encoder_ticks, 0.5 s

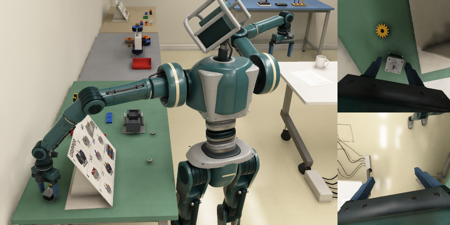R joints 102 2 77 82 79 104 94, 390 -546 396, 0 0 -100, 0 100 0, 110. L joints 71 100 -138 58 -36 41 -115, 69 739 35, 0 0 -100, -70 -71 0, 63. Torso joints 502. Base. Camera -1226 674 1046, 83 -30 -46, -33 -94 1
3214,2067,2926,2978,2948,3230,3116,110,2856,3188,475,2707,1640,2519,745,63,502,0,0,2048

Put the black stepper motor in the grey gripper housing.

3214,2067,2926,2978,2948,3230,3116,110,2860,3184,465,2702,1650,2518,739,30,502,0,0,2048
